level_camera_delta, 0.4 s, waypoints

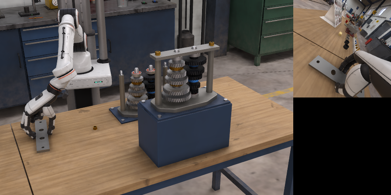R -485 855 1480, 0 100 0, -96 0 -29, 47, tips 21 32 176, 33 100 178, 9 100 177, -14 57 85, -30 57 77. Base. Camera 1676, -1 43 91, 100 2 0

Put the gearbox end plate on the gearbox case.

R511502513501480500485t501518497i499489498m500490497r499501495l500502496 B500500500
